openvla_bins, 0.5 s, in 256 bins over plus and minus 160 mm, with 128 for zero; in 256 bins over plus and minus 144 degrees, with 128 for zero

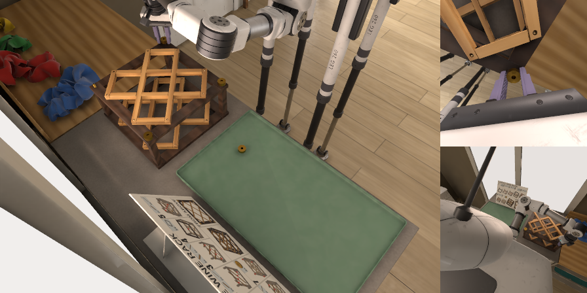R -207 -394 1170, 4 54 84, -99 -7 9, 26. Base. Camera 934, -4 -54 -84

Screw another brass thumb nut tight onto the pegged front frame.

128 129 129 130 149 161 0 128 128 128
